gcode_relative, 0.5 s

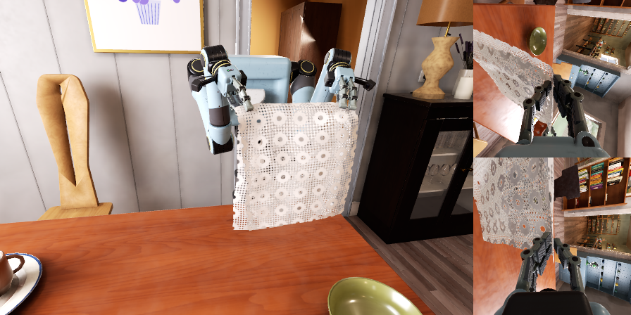R 576 -138 398, 80 30 -52, 54 1 84, 3. L 575 136 396, 81 -27 -52, 54 0 84, 3. Camera 1190 -276 527, -91 16 -38, 17 99 2

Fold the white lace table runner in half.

T1 G91 G1 X0.0 Y0.0 Z0.0 A0.0 B0.0 C0.0 S2.2
T2 G91 G1 X0.0 Y0.0 Z0.0 A0.0 B0.0 C0.0 S6.2
